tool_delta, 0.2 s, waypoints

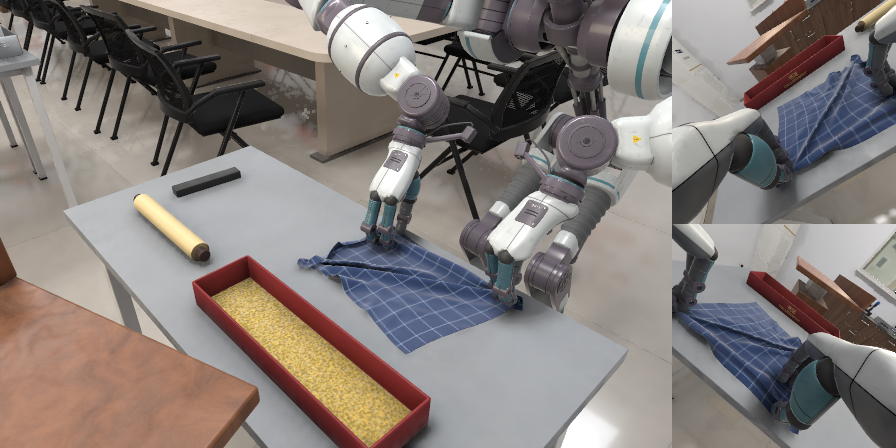R 100 562 829, -1 100 -1, -63 -1 -78, 34, tips 21 31 153, 30 86 155, 6 86 154. L 264 555 651, 0 100 0, 76 0 65, 0, tips 19 -49 154, 29 -63 155, 5 -60 154. Base. Camera 1363, -1 55 84, 100 2 0

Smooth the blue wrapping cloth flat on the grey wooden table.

R499500505500499500501t500499500i500500500m500500500 L500499500t506468487i499521490m501508496 B500500500
